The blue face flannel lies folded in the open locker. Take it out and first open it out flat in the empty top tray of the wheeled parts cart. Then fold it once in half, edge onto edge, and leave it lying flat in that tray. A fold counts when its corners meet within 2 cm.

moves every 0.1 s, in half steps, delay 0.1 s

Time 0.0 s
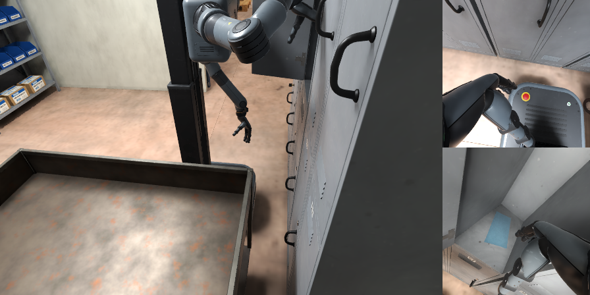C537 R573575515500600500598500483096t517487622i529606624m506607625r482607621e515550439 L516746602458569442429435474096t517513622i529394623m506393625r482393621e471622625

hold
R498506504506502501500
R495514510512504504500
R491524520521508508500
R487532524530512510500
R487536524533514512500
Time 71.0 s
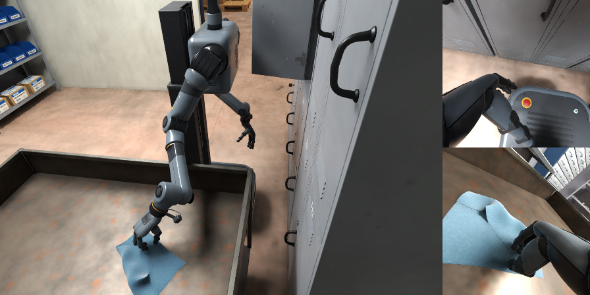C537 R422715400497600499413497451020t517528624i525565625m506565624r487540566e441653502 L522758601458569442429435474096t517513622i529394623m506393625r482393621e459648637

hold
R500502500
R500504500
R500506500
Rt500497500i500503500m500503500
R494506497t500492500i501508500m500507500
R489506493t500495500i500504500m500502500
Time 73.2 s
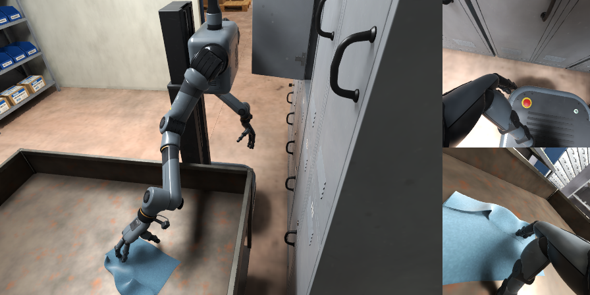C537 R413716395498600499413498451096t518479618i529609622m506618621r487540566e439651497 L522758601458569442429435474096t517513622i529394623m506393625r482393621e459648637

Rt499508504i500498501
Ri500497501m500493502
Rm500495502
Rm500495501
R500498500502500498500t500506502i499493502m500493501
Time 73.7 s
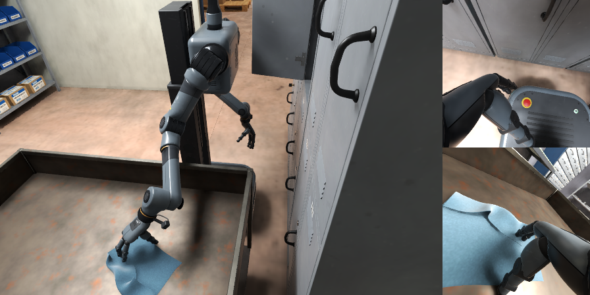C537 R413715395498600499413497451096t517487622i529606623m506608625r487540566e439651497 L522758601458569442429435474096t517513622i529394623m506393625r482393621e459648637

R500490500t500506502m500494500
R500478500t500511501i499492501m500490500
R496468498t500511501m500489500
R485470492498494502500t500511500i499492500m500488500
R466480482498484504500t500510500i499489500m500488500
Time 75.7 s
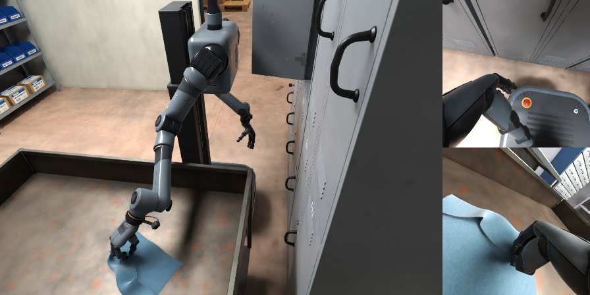C537 R405715390496600497420495440008t517535622i525560624m506560623r487541566e435648494 L522758601458569442429435474096t517513622i529394623m506393625r482393621e459648637

R500506500
R500510500t500498501
Rt500497501
R498510498t500491501i501506500m500506500
R493508495t500489500
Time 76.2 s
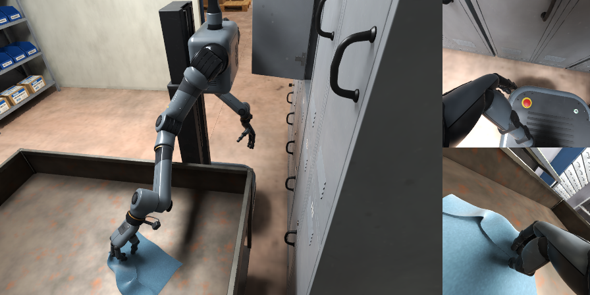C537 R405715390496600497420495440015t517532623i525564624m506563624r487540567e436648494 L522758601457569442429435474096t517513622i529394623m506393625r482393621e459648637

R491508493
R489508493t500485500i501507500m500507500
R489508493500500498500t500488501i500504500m500505500
R489508493t501484500i501509500m500509500
R489508493t501489500i500504500m500504500
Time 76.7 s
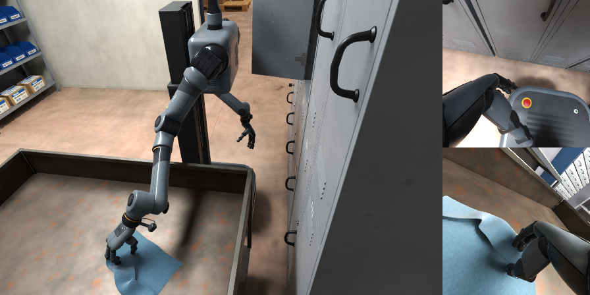C537 R402715388497600497420496440038t517518623i526573624m506573624r487540567e435647492 L522758601458569442429435474096t517513622i529394623m506393625r482393621e459648637

R489508493t501485499i501508500m500508500
R489508491t500490500i500504500
R489508491t500487500i501509500m500511500
R489508493t500491500i501506500m500507500
R489510493t501488499i501510500m500510500
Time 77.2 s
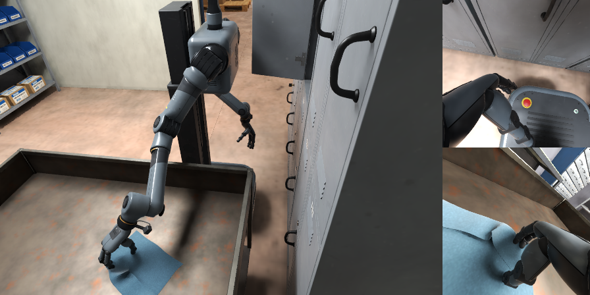C537 R399715386497600497420496440066t517502623i527584625m506585624r487540567e435646488 L522758601458569442429435474096t517513622i529394623m506393625r482393621e459648637

R489510493502500500500t501492499i501506500m500508500
R489510493t501489499i501509500m500514500
R493508495t501488498i501512500m500519500
R496508498t501485496i501511500m500525499
R504508503t500487495m500520498
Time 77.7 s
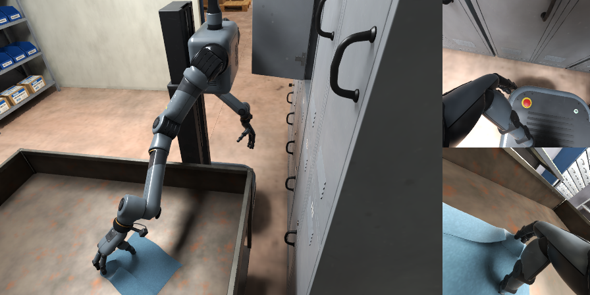C537 R396716384497600498420497440096t517488622i529601625m506603625r487540567e435645485 L522758601458569442429435474096t517513622i529394623m506393625r482393621e459648637

R515506510t500492496i500504499
R524504519500498500500t500499498m500497500
R532506528t500506503i500502499m500491502
R538506532500496500500t500509504m500491502
R540508533t500510504m500494501
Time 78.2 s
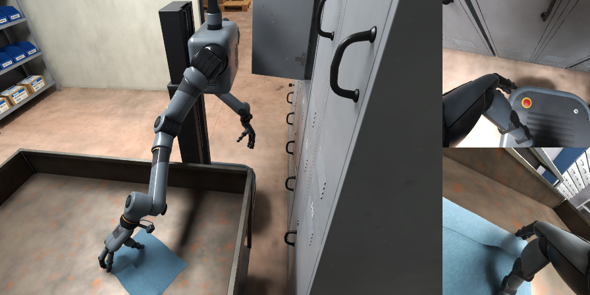C537 R402716388497600498421496439096t517480619i529606623m506611624r487540567e436647490 L522758601458569442429435474096t517513622i529394623m506393625r482393621e459648637

R538512534502496498500t500509503
R539512536502496500500
R541512535500496500500t500506502
R541512535500496500500
R536512532
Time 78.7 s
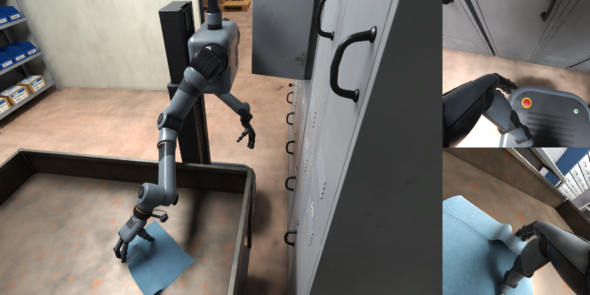C537 R413716398499600498423498436096t517489622i529607623m506608624r487540567e436650503 L522758601458569442429435474096t517513622i529394623m506393625r482393621e459648637

R529512525500498502500m500498501
R520512516
Rt501501500
Rt501500499
Rt501498499
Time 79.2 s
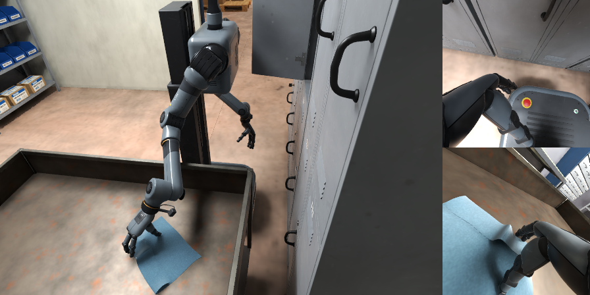C537 R417716401498600498424498435096t516489622i529607623m506607625r487540567e437650507 L522758601458569442429435474096t517513622i529394623m506393625r482393621e459648637

Rt501497498
Rt500495498m500498500
Rt500495498
hold
hold
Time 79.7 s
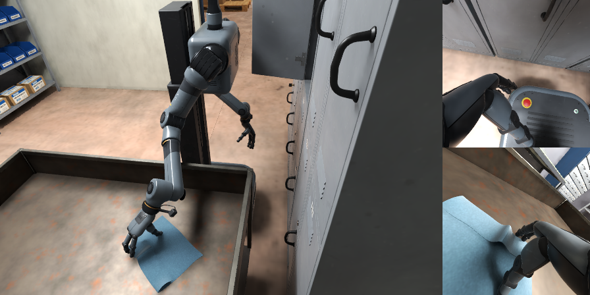C537 R417716401497600498424496435096t517483619i529607623m506608624r487540567e438651507 L522758601458569442429435474096t517513622i529394623m506393625r482393621e459648637

hold
hold
hold
Rm500497501
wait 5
Rt499500500
Rm500496502
hold
hold
Rt500502502
Rt501504503
Rt501507504i500497501m500493501
R500502502t501510504
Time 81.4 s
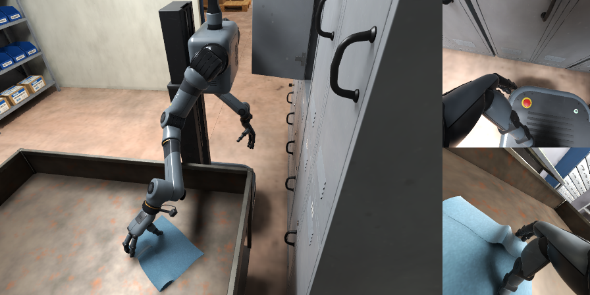C537 R417716401497600497424496435096t516482619i529607623m506608625r487540567e438651507 L522758601458569442429435474096t517513622i529394623m506393625r482393621e459648637

R500492502t501509503i499495501m500495500
R504478498502498498500t501507502i499493501m500496499
R507464493t500504501i499493501m500496499
R516466486500496500500t500507500i499490500m500491499
R525478477500492500500t500512500i499493500m500488500
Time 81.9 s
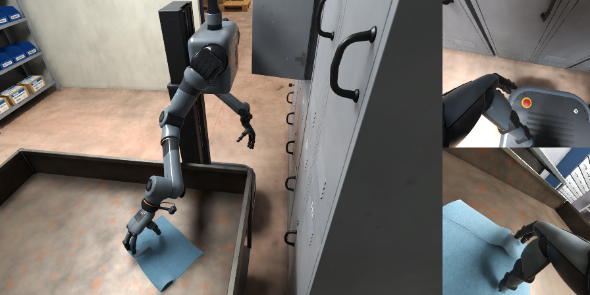C537 R418711401498600499424498435090t517492623i528598625m506599625r487540567e436650508 L522758601458569442429435474096t517513622i529394623m506393625r482393621e459648637

R533486470500490500500t500512500i499491500m500488500
R533490472500492500500t500513500i499489500m500488500
R529494476500492500500t500513500i499488500m500488500
R526496481500494500500t500512500i499489500m500488500
R520500483500496500500t500511500i499488500m500488500
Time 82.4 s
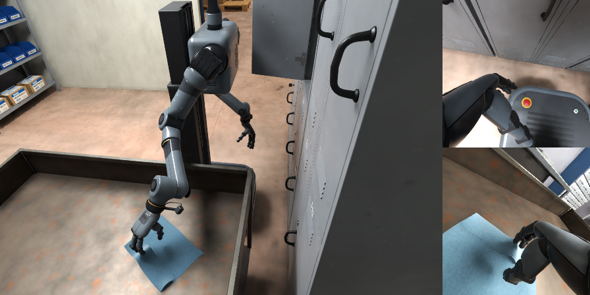C537 R426707394498600499429498429054t517510624i527582625m506581624r487540567e437650503 L522758601458569442429435474096t517513622i529394623m506393625r482393621e459648637

R515502488500496500500t500509500i499494500m500495500
R513502490500496500500t500509500i499492500m500495500
R513502490t500509500m500495500
R511502493498498500500t500509500i499494500
R507502493t500503500i499494500m500495500
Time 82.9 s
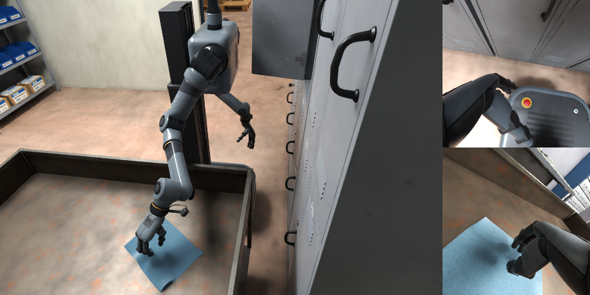C537 R430708391498600499432498427026t517525624i525568625m506569625r487540567e438651500 L522758601458569442429435474096t517513622i529394623m506393625r482393621e459648637

R504502498500498500500t500503500i500495500m500495500
Ri500498499m500499499
Rt501513497i500494498m500495498r500500498
Rt500501500i500499500m500499500r500501500
Rt500506498i500497499m500497499r500500498
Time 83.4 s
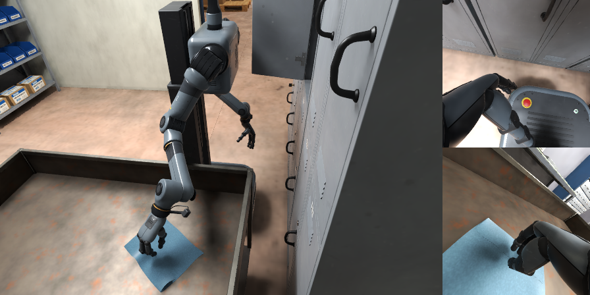C537 R431708390498600498433497426012t517533623i525561624m506563624r487540566e439651499 L522758601458569442429435474096t517513622i529394623m506393625r482393621e459648637

R492508501t499494501i500503501m500501501r500500501
R482518502500502500500
R482524502
R490526501
R498522500
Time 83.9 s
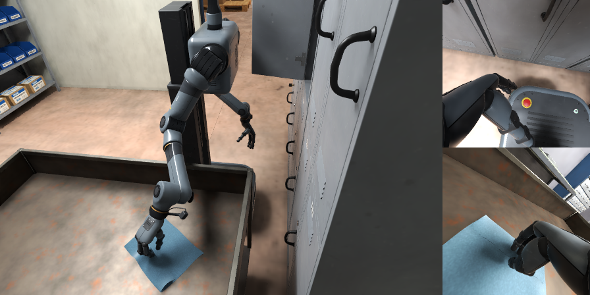C537 R429711391498600498432498427014t517532623i525562625m506562624r487540567e439651499 L522758601458569442429435474096t517513622i529394623m506393625r482393621e459648637

R500514500e498498496
R500506500
hold
R500500500
hold
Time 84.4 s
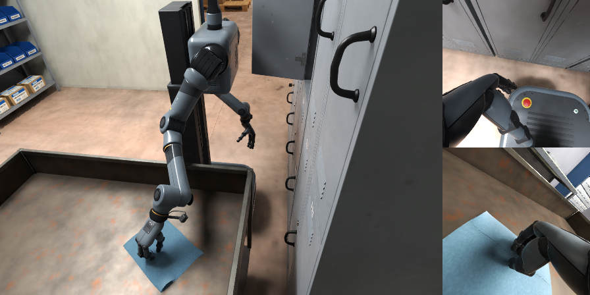C537 R428715391498600498432497427015t517531623i525562625m506562624r487540567e439651499 L522758601458569442429435474096t517513622i529394623m506393625r482393621e459648637

hold
R500502500
R500506500
R500508500
R500508500
hold
Rt500498500i500503500m500503500
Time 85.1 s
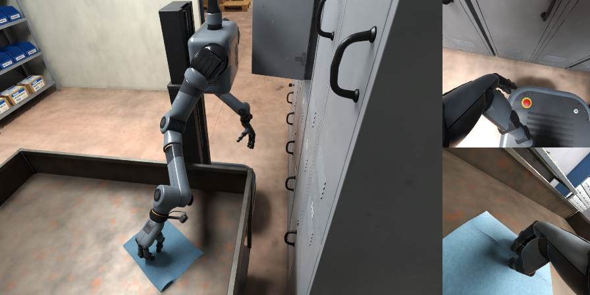C537 R428715390498600498432497427015t516531623i525562625m506562624r487540567e439651498 L522758601458569442429435474096t517513622i529394623m506393625r482393621e459648637

R498510498t500494500i501507500m500507500
R493508495502500498500t501497500i500505500m500505500
R491508493t501491501i501509500m500509501
R491508491502500500500t501493501m500506501
R491508491502500500500t501488500i501513500m500511500
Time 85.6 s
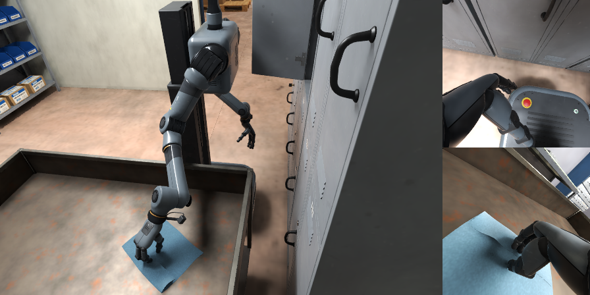C537 R427715389499600498432498426027t517526623i526569624m506569624r487540567e439651497 L522758601458569442429435474096t517513622i529394623m506393625r482393621e459648637

R491508491t501492500i501507500m500507500
R491508491t501488500i501511500m500512501
R491508491t500489500m500509501
R491508491t500484499i501515500m500514500
R491508491502500500500t500488499i501511500m500510500
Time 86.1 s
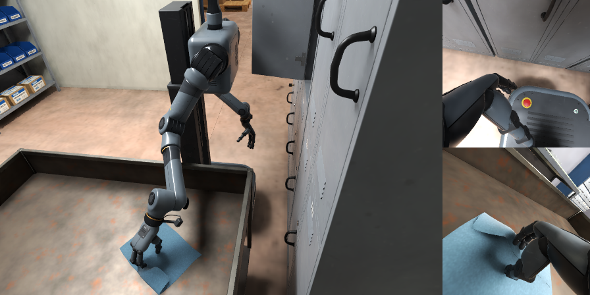C537 R425715386499600499432499426048t518515623i527579624m506580624r487540567e439650494 L522758601458569442429435474096t517513622i529394623m506393625r482393621e459648637

R491508491t500485499i501514500m500513500
R491508491t499487499i501512499m500511500
R491508491t499486499i502515498m500515499
R491510491500500500500t499497501i501512499
R491510493t500499501i501513498m500514499
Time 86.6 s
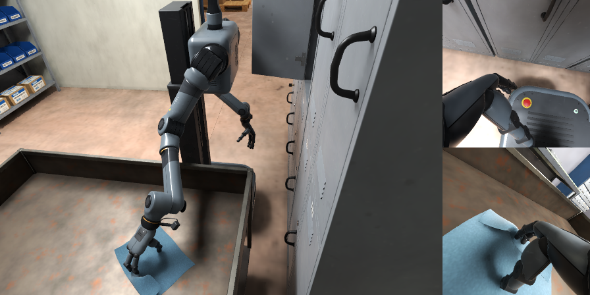C537 R422716384499600499432499426088t517494622i528599623m506598623r487540567e439649491 L522758601458569442429435474096t517513622i529394623m506393625r482393621e459648637

R491510493498500500500t500496501i501512498m500516499
R493510495t501492499i501511496m500517499
Rt501493498i500501500m500506500
R500510502500500502500i499495503m500496502
R500508502i499493503m500491502
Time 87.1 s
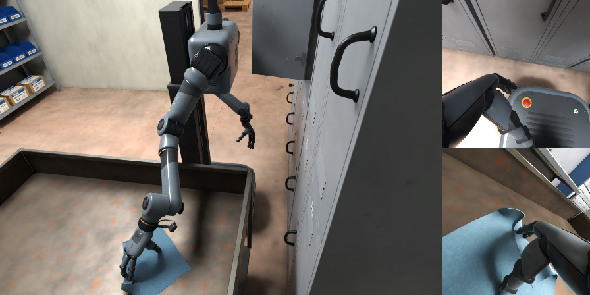C537 R421716382499600498432498426096t517485621i530613621m506617622r487540567e439649490 L522758601458569442429435474096t517513622i529394623m506393625r482393621e459648637

Rt501500500m500492502
Rt501502501m500492502
Rt501504501m500493501
Rt501505501m500494501
Rt501506502m500494501
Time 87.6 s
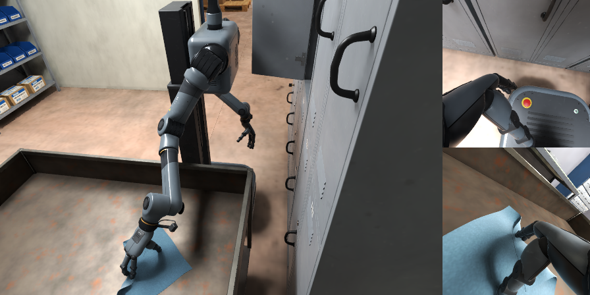C537 R421716382498600498432497426096t517485621i529604624m506608624r487540567e439649490 L522758601458569442429435474096t517513622i529394623m506393625r482393621e459648637

Rt501506502i500503499
Rt501507502i500504498
Rt500508502
Ri500501500m500497501
hold
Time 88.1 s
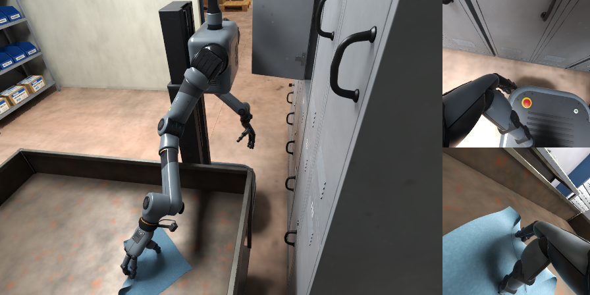C537 R421716382499600498433498426096t517490622i529604624m506606625r487540567e439649490 L522758601458569442429435474096t517513622i529394623m506393625r482393621e459648637

Rt500504501
Rt500502500m500498501
hold
hold
Rm500499500
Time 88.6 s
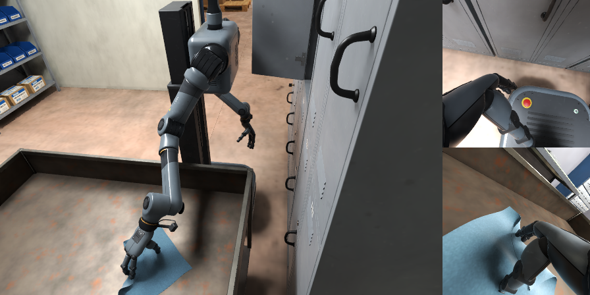C537 R421716382498600498432497426096t517491622i529606623m506606625r487540567e439649490 L522758601458569442429435474096t517513622i529394623m506393625r482393621e459648637

hold
hold
hold
Rm500500501
hold
hold
hold
hold
Rm500500499
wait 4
Rt501502501m500500501
R500502502t501505502i500498501m500497501
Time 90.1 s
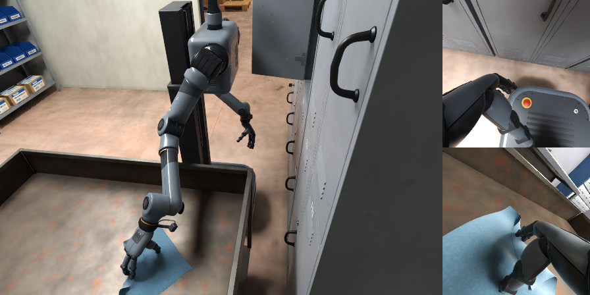C537 R421716382499600498432498426096t517491622i529606623m506607624r487540567e439649490 L522758601458569442429435474096t517513622i529394623m506393625r482393621e459648637

R500492502m500496501
R500476502t500505502i499493501m500495500
R499462506500504500500t499502501i500495501m500496500
R500460516500512500500t499505500i499493500m500492500
R499470524500524500500t499503500i499494499m500489500
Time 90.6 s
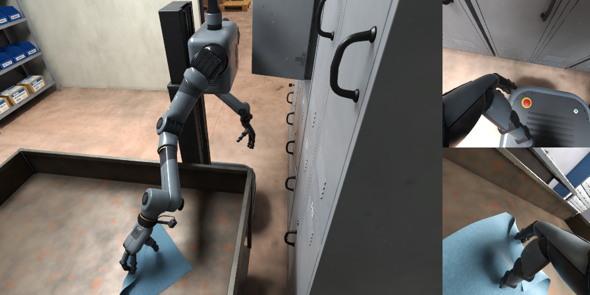C537 R421710383499600498431498428086t517496624i528597626m506601625r487540567e437648491 L522758601458569442429435474096t517513622i529394623m506393625r482393621e459648637

R498480531500534502500t500507499m500489499
R498486532500536502500t500509500i499493499m500489500
R500492534500536500500t500510500i499491500m500488500
R500496530500534500500t500511500i499490500m500488500
R497502527500532500500t500510500i499490500m500488500
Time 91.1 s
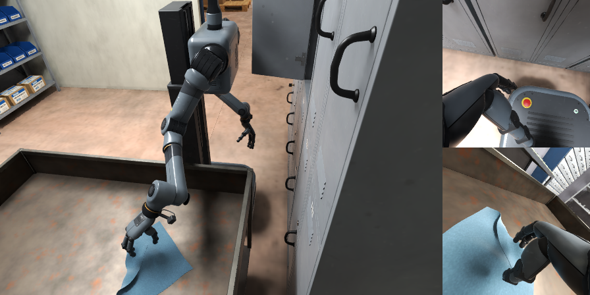C537 R420705392498600498412497453059t517508624i527585625m506582625r487540567e441652495 L522758601458569442429435474096t517513622i529394623m506393625r482393621e459648637

R499504522502530500500t500509500i499490500m500488500
R500506520502526500500t500509500i499488500m500488500
R500504516500518500500t500509500i499487500m500489500
R499504510500512502500t500510500i499493500m500495500
Ri500496500m500499500
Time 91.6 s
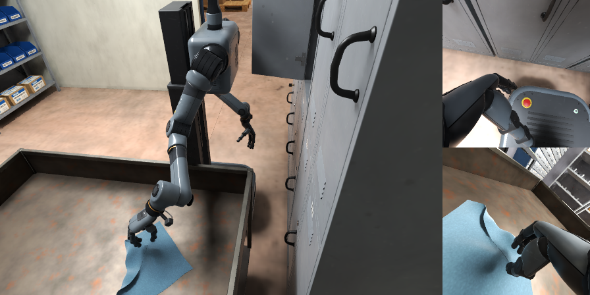C537 R420706398497600499404497474026t517523624i525567625m506564625r487540567e445654495 L522758601458569442429435474096t517513622i529394623m506393625r482393621e459648637

Rt500508498i499493498m500495498r500500499
Rt500501500i500497500m500498500r500499500
Rt500503499i500497499m500499499r500499500
R496506500t500499500i500501500m500501500r500500501
R490520499500496498500t500505499i500498499m500498499r500501500
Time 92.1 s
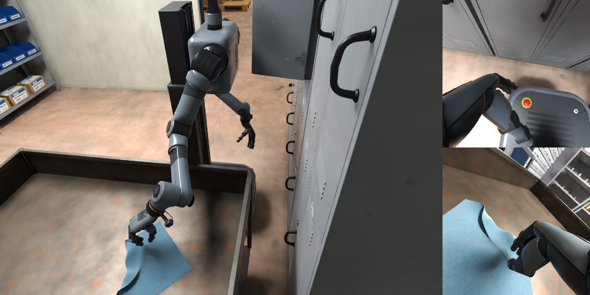C537 R420706398497600499403497475015t517530623i525561624m506562624r487539567e446655495 L522758601458569442429435474096t517513622i529394623m506393625r482393621e459648637

R488530497t501513496i499494498m500494498r500501498
R492534499500498500500t502522492i499489496m500490496r500500497e496498497
R498530498t500496501i500503501m500503501r500500501
R498520498t499489504r500500502
R500510500m500507503
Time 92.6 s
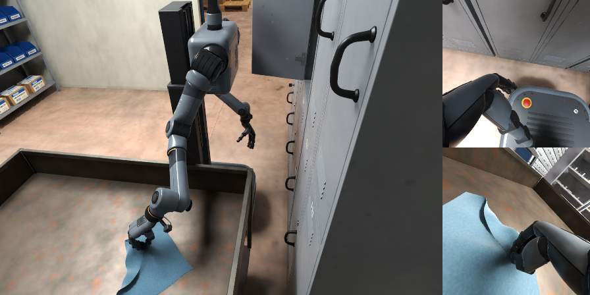C537 R418714397497600499404497473002t518539621i525558623m506558622r487540566e445654494 L522758601458569442429435474096t517513622i529394623m506393625r482393621e459648637

hold
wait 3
R500502500
R500506500
R500510500
R500512500
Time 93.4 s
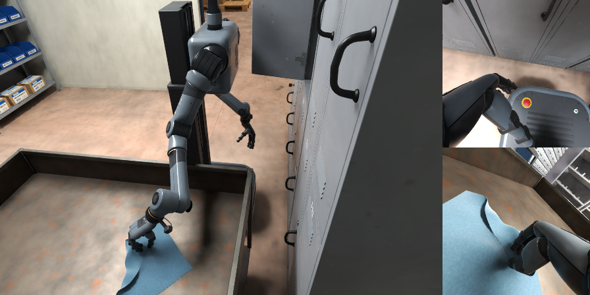C537 R418715397497600499404497473014t517531623i525562624m506562624r487540567e445654494 L522758601458569442429435474096t517513622i529394623m506393625r482393621e459648637

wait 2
R498512500t501494500i501506500m500506500
R494512499t501492500i501508500m500508500
R488510497
R486510498t501488501i501511501m500511501
R488512497502500498500t502490501
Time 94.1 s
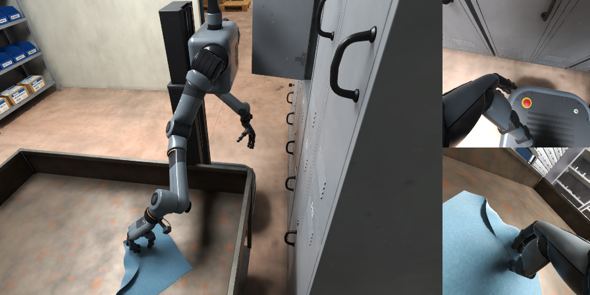C537 R417715397497600499404497473025t516526623i525568624m506568624r487540567e445654494 L522758601457569442429435474096t517513622i529394623m506393625r482393621e459648637

R488512497t502486500i501513500m500513500
R488512497t502490500i501509500m500508500
R486512498t501486499i501513499m500512499
R488510497t501489500m500508500
R488512497t501485499i501513499m500512500
